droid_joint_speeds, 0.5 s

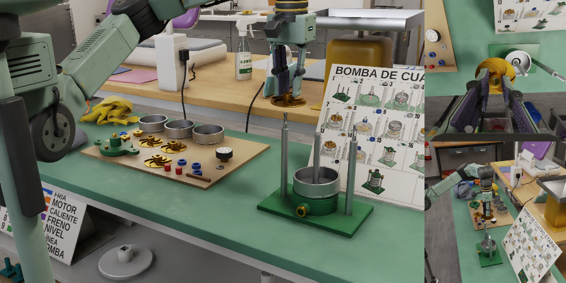R joints -11 117 77 86 63 104 101, 625 -311 260, 0 1 -100, -5 -100 -1, 21. Torso joints 618. Base. Camera -210 -719 495, 75 55 -36, 58 -81 -4

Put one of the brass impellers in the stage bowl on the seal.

[0.37, -0.04, 0.16, -0.17, 0.08, -0.08, -0.21, 0.87, -0.001, 0.000, 0.000, 0.000]
